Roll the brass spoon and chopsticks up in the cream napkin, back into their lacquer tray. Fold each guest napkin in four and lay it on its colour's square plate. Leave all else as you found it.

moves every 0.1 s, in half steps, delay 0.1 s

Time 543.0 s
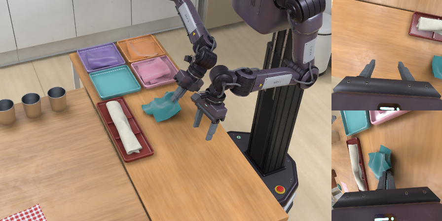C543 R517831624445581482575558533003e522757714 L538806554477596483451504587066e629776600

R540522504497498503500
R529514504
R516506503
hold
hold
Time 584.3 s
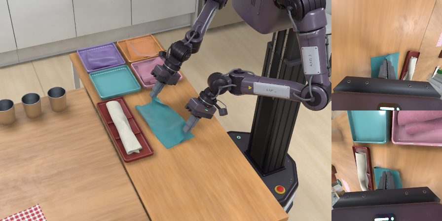C543 R495833632450581471571558541002e564771726 L527832582450581471429442459002e632768563

R511516505 L510520507
R505508502 L507508505
hold
hold
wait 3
R500496500500500500526 L500498500499500502520
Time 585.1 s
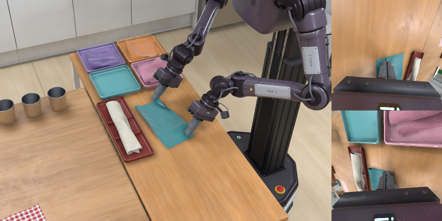C543 R497836633449581471570559541002e564771727 L528836583449581470430441460002e632768564

R498494499
R499494497 L500496500500500500500
R501494498 L502494501
R504494502 L505494502
R507496505 L509498504
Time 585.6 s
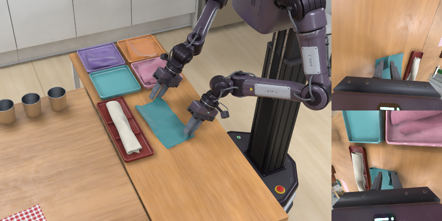C543 R497835633449581471570558541028e564771726 L528835583449581470430441460022e632768563

R512498507 L514500508
R518498510 L518498510
R519498511 L520498509
R521498511 L520498509
R523498512e514496513 L521496511
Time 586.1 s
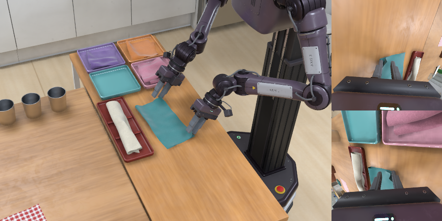C543 R500835635449581471570558541028e565770729 L532835584449581470430441460022e634768563

R521494511 L519492511
R520486513 L519486511
R519478512 L516478509
R514468508 L512468507
R510464507 L508464506
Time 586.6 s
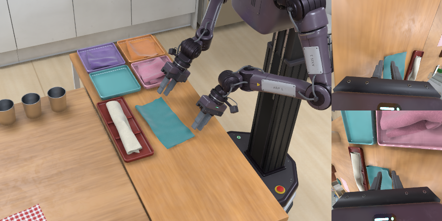C543 R505832638449581471570558541028e568768733 L536832587449581470430441460022e636767562

R505476502 L505476504
hold
hold
hold
R500498496502492501503 L500492496505498502504
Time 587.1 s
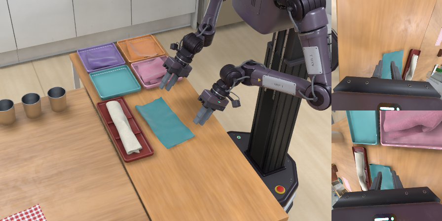C543 R507827638449581471570558541028e567767735 L538827588449581470430441460022e635767561

R500494489507484499507 L500486489511498505500
R500492485512478499500 L503482484515498506500
R500492480512472499506 L504478482518498508500
R501490478514468497500 L504474482522498510500
R500490480514468497505 L505474483523498508500
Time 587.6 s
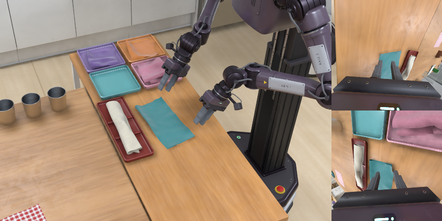C543 R506826635455584469563554556039e565767734 L537823585446581478433443452026e643761557

R499490482514468497500 L505476483521496507500
R499492482514468497504 L504476482520496509500
R500492480514468497500 L504476482522498510500
R500496480514470497503 L504478482523498508503
R501496478514470497500 L505480485523498508500
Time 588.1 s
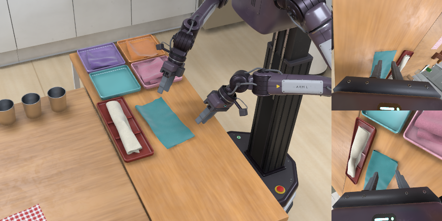C543 R506824630466589469543543579048e565771727 L538816579440579493440449439026e654752554

R500496476515468496503 L503482488523498508500
R500500474515468496500 L501484492525496509500
R501502472514468497503 L502484495524496510500
R503504473514470497500 L502484495524498510500
R503504473512470497500 L501484494525498509500
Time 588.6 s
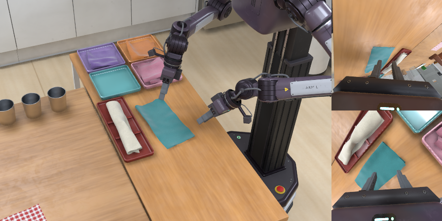C543 R505824622477594474517530594057e565776711 L539812576434574508445459427029e658744550

R503504473512468497500 L501486492525496509500
R503506473514468497505 L502486490524496510503
R503506473514470497500 L501484492524496510500
R502504475514470497500 L501484494524496510504
R500504476514468497500 L503486493524496510500
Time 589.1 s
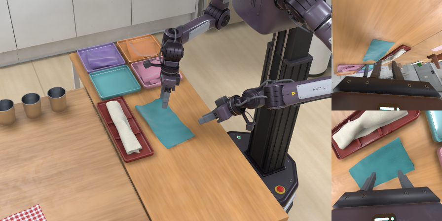C543 R506825614487597482489517598062e561777696 L539808573427564522451473417029e661739548

R500506476514468497505 L503486493525498509500
R501508477514470497500 L502486495523498508500
R501512478514470497500 L502486495522496510500
R500524476512474499500 L503484493524496510500
R500534474509480500500 L505482489524496510500
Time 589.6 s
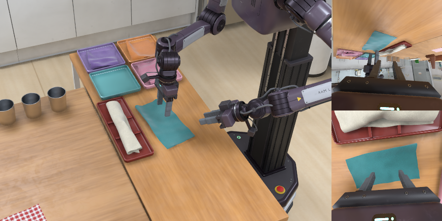C543 R506827608493599491463505593067e554774683 L539805571421553532455487412033e664738550

R500534480506486501500 L504488491519498506504
R501528487503492499500 L502492496513498506500
R502514496501496498500
L501498503
R501498503 L501498503500500500497
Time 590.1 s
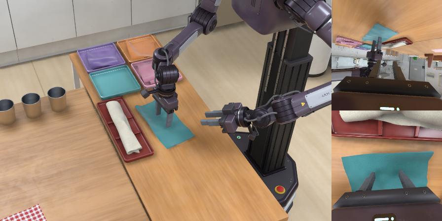C543 R506836602495600498450499586067e546771679 L540802568417541538458500409037e665738552

hold
hold
hold
hold
hold
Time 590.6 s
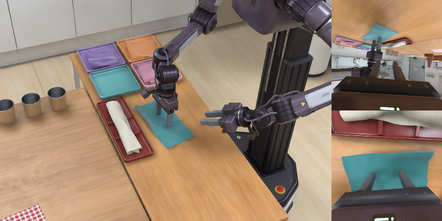C543 R506836602495600497450500586067e546771679 L540802568417541538458500409034e665739551

hold
hold
hold
L500498504
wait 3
R502504501
R500512500
R499518502
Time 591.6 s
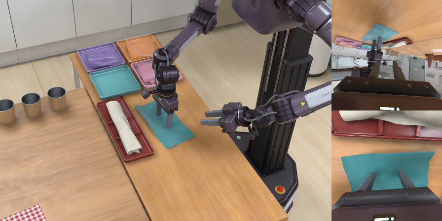C543 R506837602495600497450500586067e546771679 L540802568417541538458500409034e665739551

R499520502
R499518502
R501516503
R503512503
R503510503
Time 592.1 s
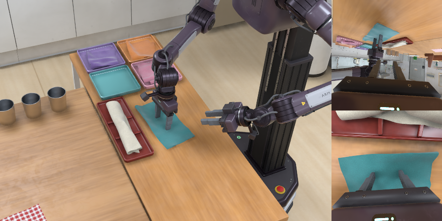C543 R505839602495600497450500586067e544770679 L540802569417541538458500409034e665739551

R503508503
hold
R503506503
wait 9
R503506503500500500494
hold
R503508503
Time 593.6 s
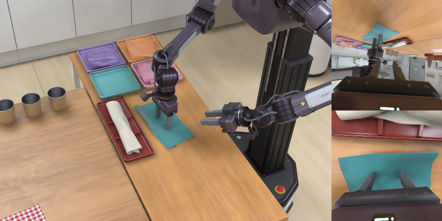C543 R505839602495600497450500586067e544771679 L540802568417541538458500409034e665739551

hold
hold
hold
R502506505500500500494
hold
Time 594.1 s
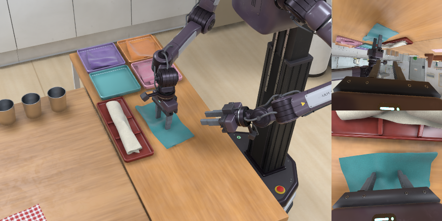C543 R505839601495600497449500586056e544771679 L540802568417541538458500409034e665739551

R503508503
hold
R502508505500500500494
hold
R503506503
hold
R502508505500500500494
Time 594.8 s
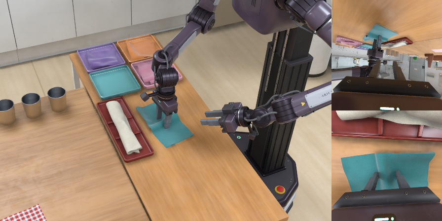C543 R505839601495600497449500586050e544771680 L540802568417541538458500409034e665739551

hold
hold
hold
R503508503500500500494
hold
hold
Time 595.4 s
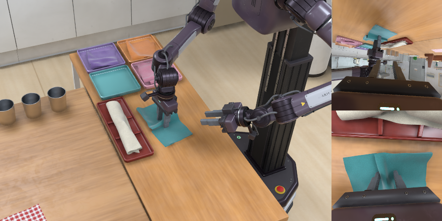C543 R505839601495600497449500586038e544771680 L540802568417541538458500409034e665739551

hold
R502506505500500500493
hold
hold
R503508503
R503508503500500500494
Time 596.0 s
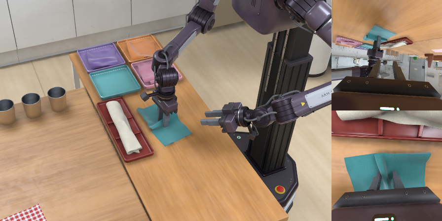C543 R505839601494600497449500586031e544771680 L540802568417541538458500409034e665739551

hold
hold
hold
R502508505500500500494
hold
hold
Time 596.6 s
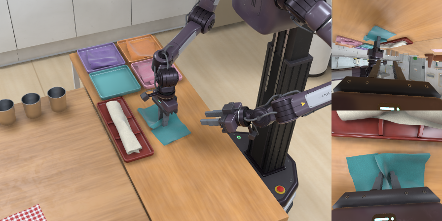C543 R505839601494600497449500586021e544771680 L540802568417541538458500409034e665739551

hold
R504506506500500500493
hold
R502508505
hold
R502508505501500498493
R502508505501500498493
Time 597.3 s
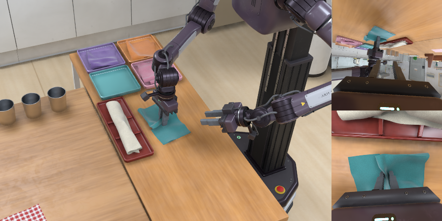C543 R505839601494600496449500586014e544771680 L540802568417541538458500409034e665739551

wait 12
R503506503
hold
R503508503
hold
hold
hold
hold
hold
R503506503
hold
hold
R503508503
hold
hold
hold
hold
R503506503
hold
hold
R503508503
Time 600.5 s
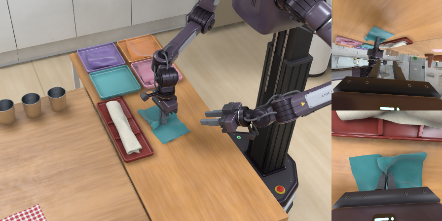C543 R505839601495600497449500586005e544771680 L540802568417541538458500409034e665739551

hold
hold
hold
hold
R503506503
hold
hold
R503508503
hold
hold
hold
hold
R503506503
hold
hold
R503508503
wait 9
R503506503
hold
R505504504
R504504506
R502504505500500500495
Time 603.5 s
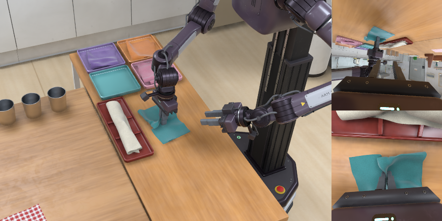C543 R505839602495600497449500586005e544771680 L540802568417541538458500409034e665739551

hold
hold
hold
hold
hold
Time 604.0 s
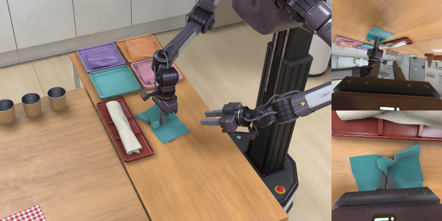C543 R505839602495600496450500586002e544771680 L540802568417541538458500409034e665739551

R504488506500502504500
R502470510500504509500
R500452509501506512500
R497442512501508513500
R496436514500512515500
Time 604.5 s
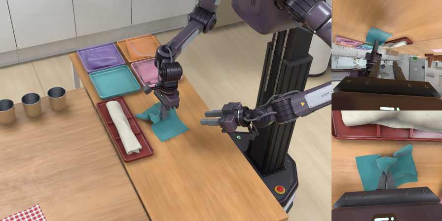C543 R505831603488599497453497588002e546772682 L540802568417541538458500409034e665739551

R493436516500516515500
R489438519500518515500
R486440522498520514500
R485444529499522513500
R481450533499524513500
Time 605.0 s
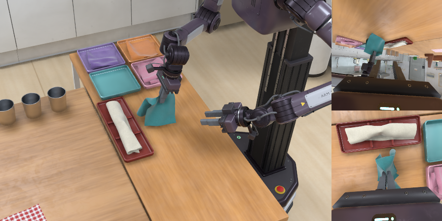C543 R502815608474596499469492595002e550774686 L540802568417541538458500409034e665739551

R478464536496526509500
R474476539494526504500
R470482544492526503500
R467486546490526502500
R467488546490526502500
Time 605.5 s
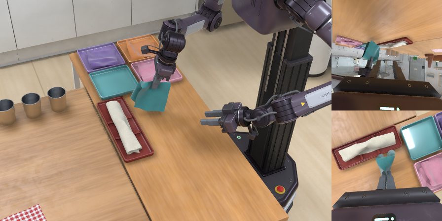C543 R495807618468595501493496600002e552775690 L540802568417541538458500409034e665739551

R465486546492528503500
R463488545492528503500
R460490546492526503500
R461492544492526503500
R461492540490526502500
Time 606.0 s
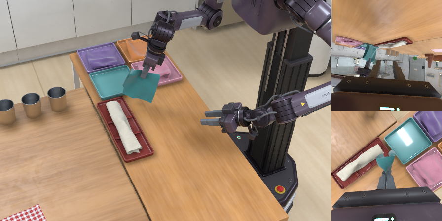C543 R485804630466594502518504598002e553775695 L540802568417541538458500409034e665739551

R460494537490526502500
R457496534488526501500
R454498530488526501500
R454498530488526501500
R453498532490526502500
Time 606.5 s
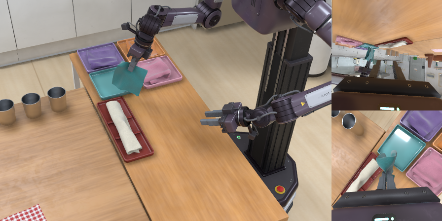C543 R473803639466594501542514590002e552775697 L540802568417541538458500409034e665739551

R451500531488526501500
R452500529488526501500
R454500526488526501500
R453500523488524501500
R449500521488524501500
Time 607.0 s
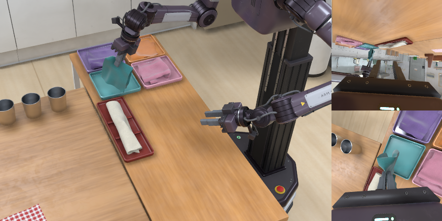C543 R459803646465594500562523575002e547774697 L540802568417541538458500409034e665739551

R444500517487524501500
R442502514485524500500
R439504510485524500500
R437506505484524502500
R437506503484524502500
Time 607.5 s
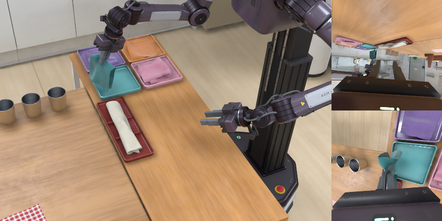C543 R443804650465594495577532555002e539771695 L540802568417541538458500409034e665739552

R439506504485522500500
R453504503487516499500
R468502503491512500500
R486500503
hold
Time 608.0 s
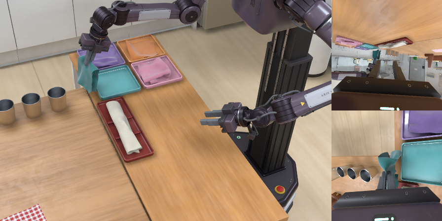C543 R430806650464593491585536538002e531766691 L540802568417541538458500409034e665739552

hold
hold
hold
hold
R502498501498502499500
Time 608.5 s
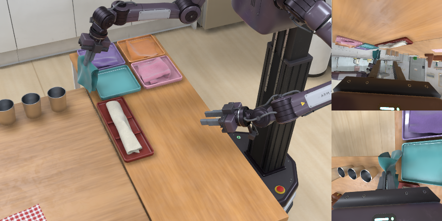C543 R430806650464593491585537538002e530766691 L540802568417541538458500409034e665739552

hold
hold
R501498503
hold
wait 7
R494502499499500502500
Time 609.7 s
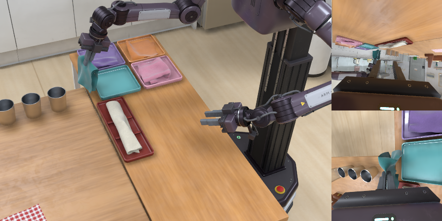C543 R430806650464593490585537537002e530766691 L540802568417541538458500409034e665739552

R484506497498500504500
R480514496498500505500
R483522495497500507500
R494526499497500507500e507504505
R507528505495500507500
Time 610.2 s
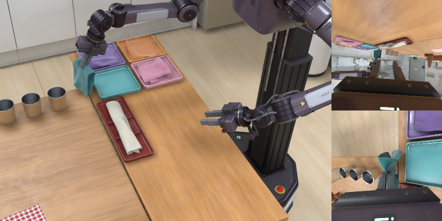C543 R426809649461591489584540537002e528765692 L540802568417541538458500409034e665739552

R520524509496500505500
R527518512498500504500
R529512513498500504500
R531512514498500504500
R533512514498500504500
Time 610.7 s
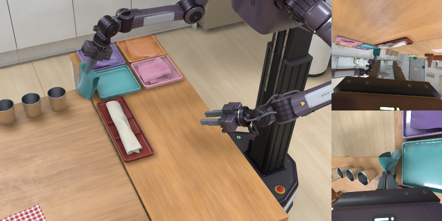C543 R430815651457589487582545536002e536769696 L540802568417541538458500409034e665739552

R532512516
R530510515498500504500
R530512515
R530516515497500503500
R529516515496500505500
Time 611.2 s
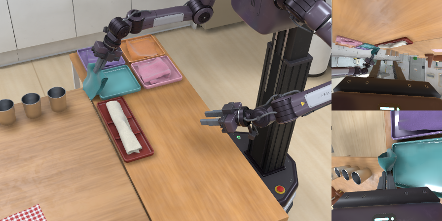C543 R439819654454588486580548536002e545773701 L540802568417541538458500409034e665739552

R529516513496500505500
R529516513498500505500
R529516515498500505500
R527518512496498505500
R527518512496498505500
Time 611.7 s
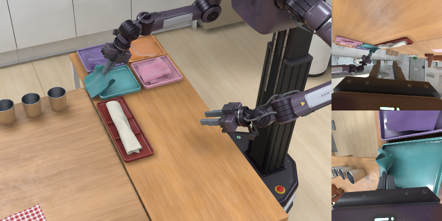C543 R447824658451585483578552534002e554775708 L540802568417541538458500409034e665739551

R529518513498500505500
R531516514498500505500e534502517
R530516515498500505500
R531516514
R531516514498500504500
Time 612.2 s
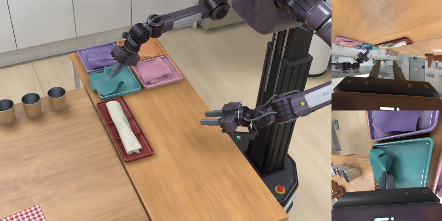C543 R454829661447582480575557533002e563775713 L540802568417541538458500409034e665739551

R529514515496500505500
R530514515
R529514515498500504500
R529516515498500504500
R523512512498500504500
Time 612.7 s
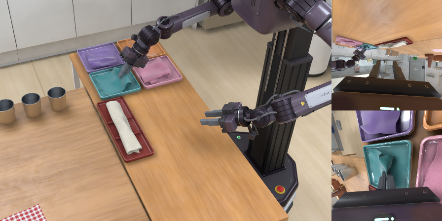C543 R463833665444580479574560532002e571774719 L540802568417541538458500409034e665739551

R516508507
R509504504
hold
hold
R502498501498500499520
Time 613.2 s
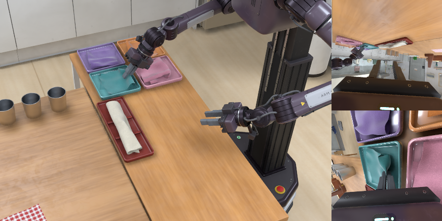C543 R466835666443579478573561532002e574773721 L540802568417541538458500409034e665739551

hold
R503498503
R505498504
R505498504
R507496503
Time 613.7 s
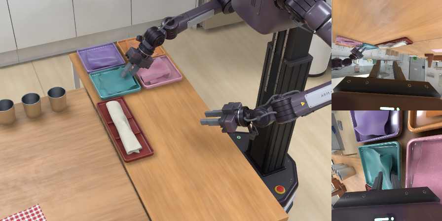C543 R467835666443579478573561532022e575773721 L540802568417541538458500409034e665739551

R513492506
R518486510e520496504
R519480511
R520474509
R518462508502498501500
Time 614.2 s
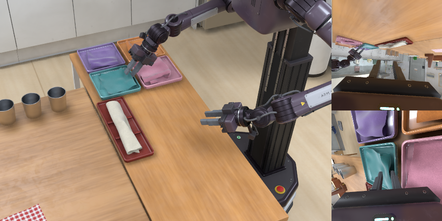C543 R471831668443579478573561532022e579772723 L540802568417541538458500409034e665739551

R516454507504496502505
R508462501507486503500
R500472496512476503504
R492476492514472504500
R488478493514470504505
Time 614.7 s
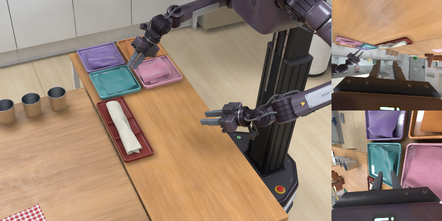C543 R473822668444580476566560545027e580770727 L540802568417541538458500409034e665739551

R486478492514470504500e469502502
R485478489514472504503e466504498
R486482487515472505500e463502499
R484486486515470505505
R483490488514470504500
